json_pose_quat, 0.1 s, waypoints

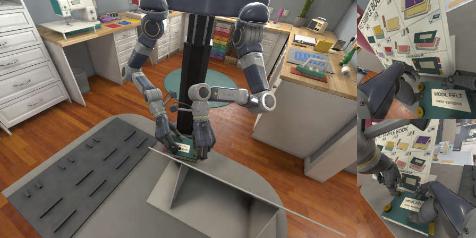R 448 -23 43, 15 69 -71, 99 -9 12, 46, tips 18 17 124, 24 77 125, 6 79 126, -10 41 66, -21 39 59. L 488 57 59, 0 0 -100, -93 -38 0, 36, tips 15 -21 125, 24 -72 125, 6 -72 125, -10 -40 66, -21 -39 60. Base. Camera 883 -4 597, -73 -5 -69, -14 99 7
{"right": {"position": [0.448, -0.023, 0.043], "rotation": [0.214, -0.666, -0.642, -0.316], "gripper": 0.046, "thumb": [0.018, 0.017, 0.124], "index": [0.024, 0.077, 0.125], "middle": [0.006, 0.079, 0.126], "ring": [-0.010, 0.041, 0.066], "little": [-0.021, 0.039, 0.059]}, "left": {"position": [0.488, 0.057, 0.059], "rotation": [0.001, 0.830, -0.558, 0.001], "gripper": 0.036, "thumb": [0.015, -0.021, 0.125], "index": [0.024, -0.072, 0.125], "middle": [0.006, -0.072, 0.125], "ring": [-0.010, -0.040, 0.066], "little": [-0.021, -0.039, 0.060]}, "base": [0.000, 0.000, 0.000]}

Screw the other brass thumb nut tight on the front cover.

{"right": {"position": [0.446, -0.023, 0.036], "rotation": [0.215, -0.667, -0.643, -0.310], "gripper": 0.055, "thumb": [0.006, 0.008, 0.123], "middle": [0.005, 0.078, 0.126]}, "left": {"position": [0.487, 0.059, 0.046], "rotation": [0.000, 0.829, -0.559, -0.001], "index": [0.024, -0.072, 0.126], "middle": [0.006, -0.073, 0.126], "ring": [-0.010, -0.041, 0.065]}, "base": [0.000, 0.000, -0.001]}
